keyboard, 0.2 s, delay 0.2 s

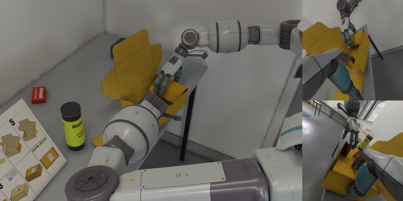R 114 934 1181, -13 98 -12, -69 -18 -70, 78, tips 18 6 153, 30 103 154, 7 107 155. L 24 925 938, -14 99 8, -2 8 -100, 119, tips 21 13 152, 34 -135 151, 5 -131 154. Base. Camera 1810, 3 65 76, 100 -4 0

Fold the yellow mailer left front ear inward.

R> f1 x14 thumb -1 2 0 index 0 -2 0 middle 0 -2 0 L> index -1 2 1
